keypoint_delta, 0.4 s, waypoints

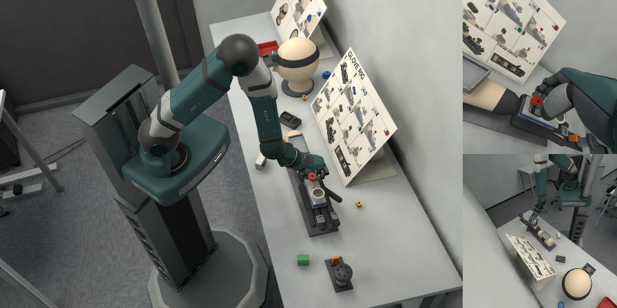R 106 1242 880, 3 100 6, 100 -3 0, 18, tips 15 29 124, 24 60 125, 6 63 124. Base. Camera 1383, -10 78 62, 99 13 0

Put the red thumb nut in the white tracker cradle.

R498505499514500502485501502t503525491i497488495m499489496 B500500500
